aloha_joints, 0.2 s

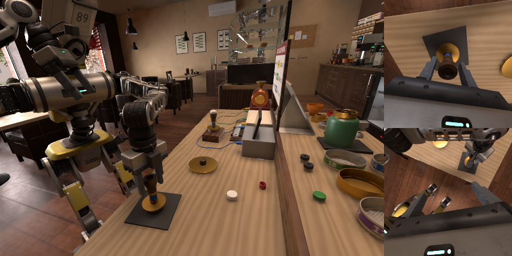R joints 99 33 -52 121 -76 102 38, 331 -56 344, 25 35 -90, 82 -57 0, 110. L joints 82 -2 -81 51 -102 92 -128, 539 -21 87, 0 0 -100, -1 100 0, 53. Torso joints 331. Base. Camera 899 -241 406, -62 70 -36, 77 64 -6
[1.435, -0.033, -1.410, 0.884, -1.780, 1.608, -2.231, 0.48, 1.728, 0.575, -0.914, 2.109, -1.324, 1.772, 0.662, 1.00, 0.331, 0.000, 0.000, 0.000]

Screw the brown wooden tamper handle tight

[1.429, -0.033, -1.392, 0.880, -1.790, 1.616, -1.757, 0.48, 1.728, 0.575, -0.914, 2.109, -1.324, 1.772, 0.663, 1.00, 0.331, 0.000, 0.000, 0.000]
